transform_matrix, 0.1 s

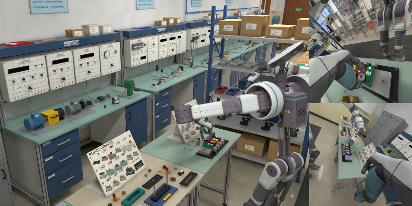R 598 -401 384, 0 0 -100, 17 99 0, 22, tips 24 29 133, 25 88 135, 9 54 92. L 493 209 114, 0 -1 -100, 35 94 -1, 6, tips 7 -39 154, 37 -76 155, 9 -54 87. Base. Camera -1104 1653 1169, 81 -49 -34, -52 -86 0
right matrix: -0.985 0.170 0.003 0.598 0.170 0.985 0.004 -0.401 -0.002 0.004 -1.000 0.384; gripper: 0.022; thumb: 0.024 0.029 0.133; index: 0.025 0.088 0.135; middle: 0.009 0.054 0.092
left matrix: -0.936 0.352 -0.001 0.493 0.352 0.936 -0.007 0.209 -0.001 -0.007 -1.000 0.114; gripper: 0.006; thumb: 0.007 -0.039 0.154; index: 0.037 -0.076 0.155; middle: 0.009 -0.054 0.087
base: 0.000 0.000 0.000

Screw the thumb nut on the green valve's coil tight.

right thumb: 0.025 0.029 0.133
left matrix: -0.936 0.353 -0.001 0.492 0.353 0.936 -0.007 0.209 -0.001 -0.007 -1.000 0.114; gripper: 0.014; thumb: 0.022 -0.034 0.153; index: 0.025 -0.080 0.154
